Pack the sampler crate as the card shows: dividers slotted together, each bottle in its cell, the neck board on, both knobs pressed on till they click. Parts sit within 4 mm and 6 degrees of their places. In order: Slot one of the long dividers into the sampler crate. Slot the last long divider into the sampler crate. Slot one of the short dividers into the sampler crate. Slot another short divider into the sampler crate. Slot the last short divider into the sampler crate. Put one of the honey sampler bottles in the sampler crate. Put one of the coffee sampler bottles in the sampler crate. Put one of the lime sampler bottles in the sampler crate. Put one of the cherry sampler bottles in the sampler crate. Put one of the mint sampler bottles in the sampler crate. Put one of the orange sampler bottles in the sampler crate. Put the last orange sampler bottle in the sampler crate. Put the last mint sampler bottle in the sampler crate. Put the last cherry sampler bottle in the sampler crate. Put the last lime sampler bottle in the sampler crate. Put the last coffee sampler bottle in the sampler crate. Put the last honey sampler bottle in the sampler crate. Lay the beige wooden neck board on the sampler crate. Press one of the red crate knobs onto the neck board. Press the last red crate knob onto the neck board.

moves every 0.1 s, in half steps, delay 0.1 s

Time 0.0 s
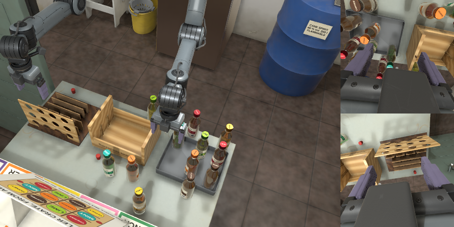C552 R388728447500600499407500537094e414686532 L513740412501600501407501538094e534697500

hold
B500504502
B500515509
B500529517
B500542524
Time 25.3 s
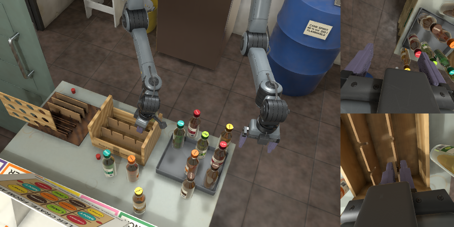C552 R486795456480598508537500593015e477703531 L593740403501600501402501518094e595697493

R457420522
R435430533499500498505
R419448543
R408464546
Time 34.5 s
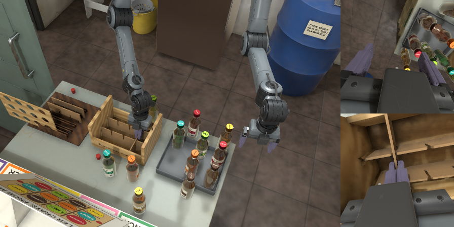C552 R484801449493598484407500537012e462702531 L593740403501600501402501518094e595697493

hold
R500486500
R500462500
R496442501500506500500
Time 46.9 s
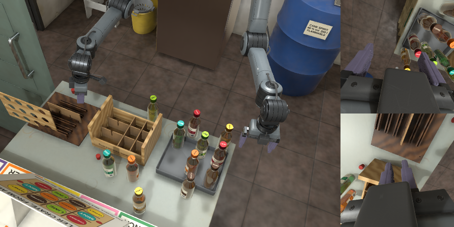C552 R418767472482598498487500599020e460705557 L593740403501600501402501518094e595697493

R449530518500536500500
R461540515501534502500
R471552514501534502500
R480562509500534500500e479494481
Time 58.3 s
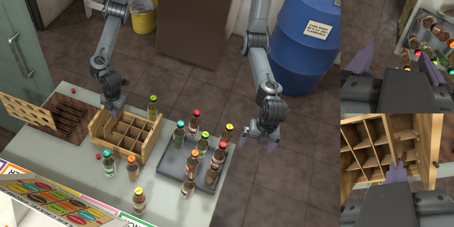C552 R458780461499600496407500537003e457704545 L593740403501600501402501518094e595696493

R499528504506500498500
R502514506506500498500
R503512501504500499500
R501516502504500499500
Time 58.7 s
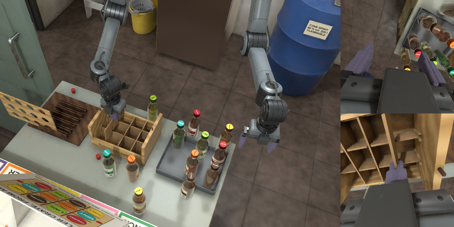C552 R458785461500600500407500537003e456703542 L593740403501600501402501518094e595696493

R499510503
hold
hold
R501508502504500499500
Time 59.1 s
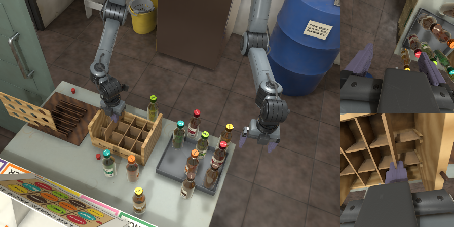C552 R458787461500600501407500537003e456703541 L593740403501600501402501518094e595696493

R501514502506500498500
R503518501508500498500
R501520502507500496500
R500520500
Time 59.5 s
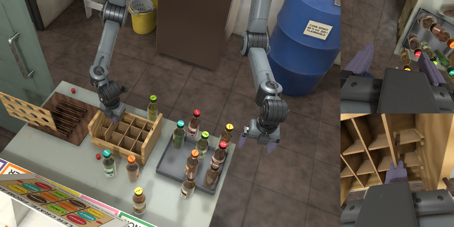C552 R457790461502600505407500537003e456702538 L593740403501600501402501518094e595696493

R502524499
R502530499
R500536500
R500538500
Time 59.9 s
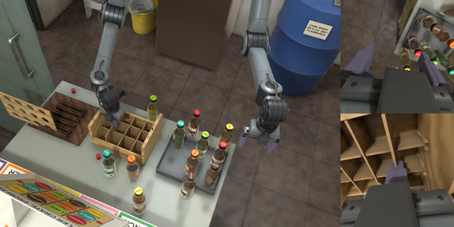C552 R457797461503600506407500537003e455701533 L593740403501600501402501518094e595696493

R500536500
R500522500
hold
hold
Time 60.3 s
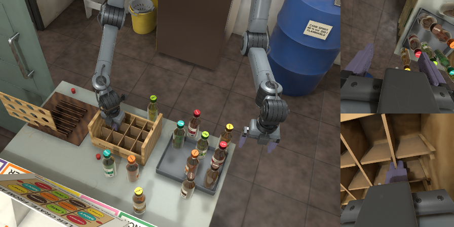C552 R457802461503600506407501537003e455700531 L593740403501600501402501518094e595696493

hold
R500502500500500500514
R500502500500500500512
hold
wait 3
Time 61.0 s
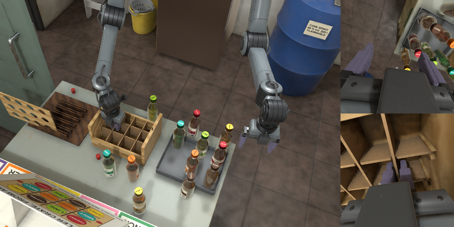C552 R457802461503600506407501537015e455700531 L593740403501600501402501518094e595697493

R500496500
R502476499
R499452498498500501500e497504522
R497436497491500505500
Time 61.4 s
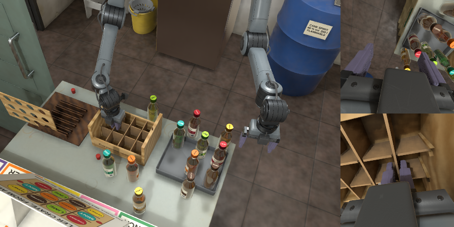C552 R458797461503600506407501537015e455701533 L593740403501600501402501518094e595696493

R495424497482500508500
R496416499474500510500
R495410497471500514500
R496410499469500514500
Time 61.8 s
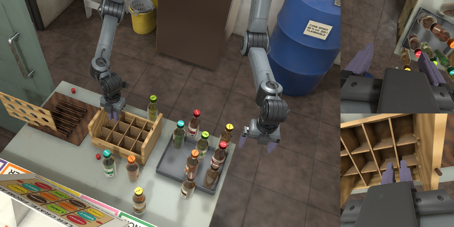C552 R456781460496599490407500537015e453703545 L593740403501600501402501518094e595696493

R499412503468500512500
R502412508473500509500
R504410513479500507500
R503422516483500507500
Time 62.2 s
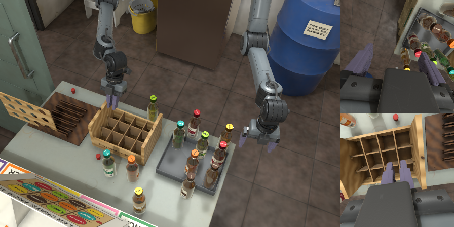C552 R456758461487594468407500537015e444700564 L593740403501600501402501518094e595696493

R501440516487500506500e464480532
R501466510492500502500e472484517
Re489494506
hold
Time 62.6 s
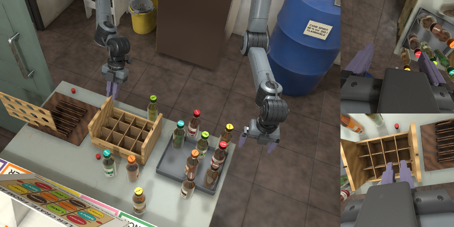C552 R457750464485591462407500537015e439697568 L593740403501600501402501518094e595696493

hold
B500500499
B499499493
B497498482
B495497469
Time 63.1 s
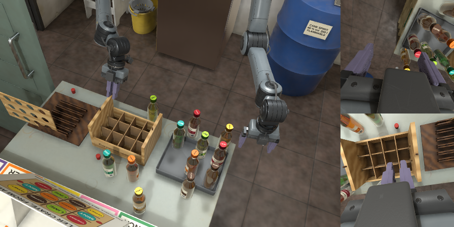C552 R456750464485591462408500538015e439697569 L592740403501600501402501519094e595696493

B493496457
B491495447
B490494438
B489494432
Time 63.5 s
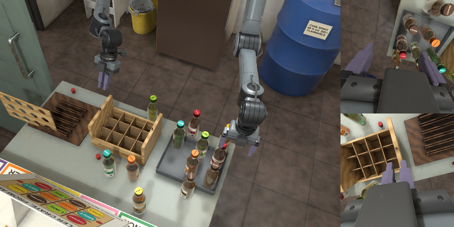C552 R442750481479591465414500551015e442697590 L568740400501600501406501533094e582696488

B489494428
B489494427
B489494427
B489494430
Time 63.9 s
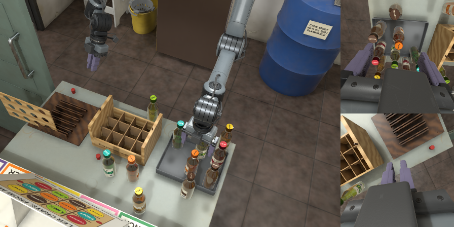C552 R429750506473591470426500567015e448697610 L536740402501600501414501551094e569696486

B489494435
B491494443
B493495453
B494497464
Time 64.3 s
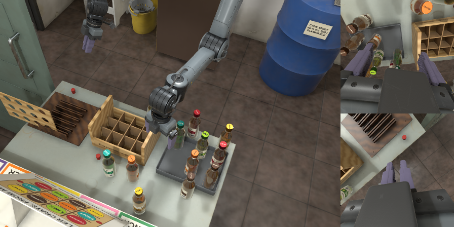C552 R419750537467591476442500582015e462697635 L501740412501600501427501569094e550696486

B496498475
B498499488
hold
hold
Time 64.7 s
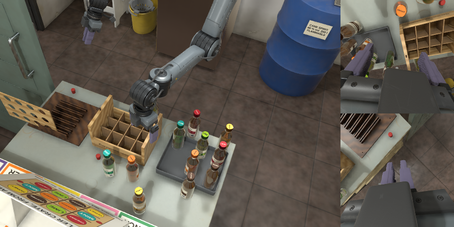C552 R418750546465591478448500585015e466697640 L491740416501600500432501573094e547696487

hold
hold
hold
L524502508497490500460
